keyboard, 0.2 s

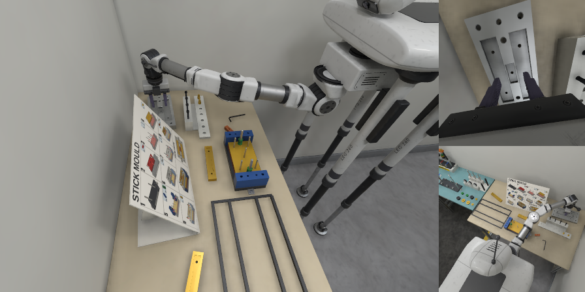R -256 642 843, 0 100 0, 97 0 25, 48. Base. Camera 1564, 4 74 67, 100 -5 0

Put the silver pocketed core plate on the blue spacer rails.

> f17
